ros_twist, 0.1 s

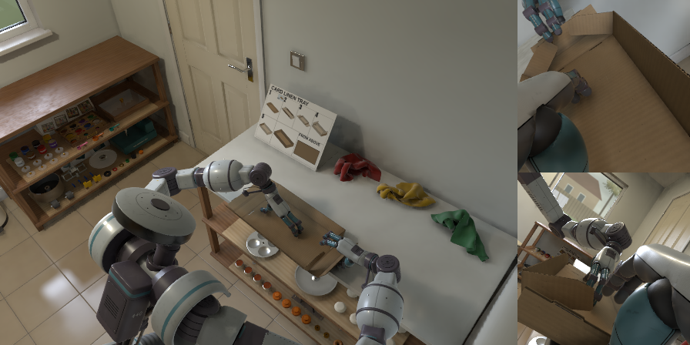R 687 -271 857, 1 61 -79, 1 79 61, 93, tips 21 1 153, 30 115 155, 6 115 155. L 684 19 796, 0 -2 -100, -3 100 -2, 119, tips 21 45 129, 30 -160 130, 6 -162 131. Base. Camera -144 -809 2293, 47 53 -71, 71 -70 -6

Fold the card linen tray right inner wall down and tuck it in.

right_twist: {linear: {x: 0.002, y: 0.052, z: -0.004}, angular: {x: 0.00, y: 0.00, z: 0.00}}
right_gripper: {position: 0.093}
right_thumb: {thumb_x: 0.000, thumb_y: 0.000, thumb_z: 0.000}
right_index: {index_x: 0.000, index_y: 0.000, index_z: 0.000}
right_middle: {middle_x: 0.000, middle_y: 0.000, middle_z: 0.000}
left_twist: {linear: {x: 0.000, y: 0.000, z: 0.000}, angular: {x: 0.00, y: 0.00, z: 0.00}}
left_gripper: {position: 0.119}
left_thumb: {thumb_x: -0.001, thumb_y: 0.000, thumb_z: 0.010}
left_index: {index_x: 0.000, index_y: 0.000, index_z: 0.000}
left_middle: {middle_x: 0.000, middle_y: 0.000, middle_z: 0.000}
cmd_vel: {linear: {x: 0.000, y: 0.000}, angular: {z: 0.00}}
